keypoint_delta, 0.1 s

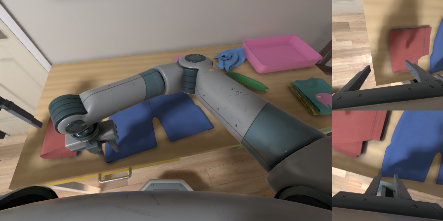R -210 535 169, 0 100 0, 94 0 33, 44. L -535 488 231, 14 99 -4, 96 -12 25, 128. Base. Head 0 57. Camera 1361, 0 84 54, 100 0 0

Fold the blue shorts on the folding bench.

R500500500 L511520507508492506514503491 B500500500
